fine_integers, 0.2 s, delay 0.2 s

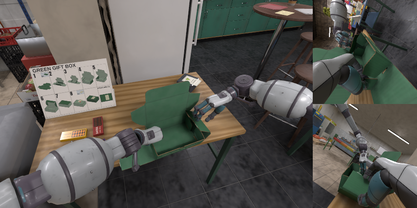R 711 -168 890, -3 50 -86, -5 86 51, 56, tips 21 20 153, 30 96 154, 6 96 155. L 718 115 836, 61 5 -79, -14 99 -4, 0, tips 20 -49 152, 31 -65 155, 6 -67 153. Base. Camera 243 205 1505, 71 -20 -68, -28 -96 -1
71107,-16797,88956,815,-30184,-8187,5596,2148,1986,15350,2962,9614,15447,570,9629,15470,71819,11510,83552,-1879,24789,28,0,1959,-4908,15222,3084,-6489,15456,620,-6683,15281,0,0,0

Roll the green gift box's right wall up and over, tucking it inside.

70827,-12122,87696,816,-30415,-7349,5604,2156,1986,15354,2949,9601,15451,571,9630,15466,71872,11718,82725,-1879,25033,79,0,2706,-8410,13527,2801,-3923,14155,686,-5543,14787,12,-6,-7
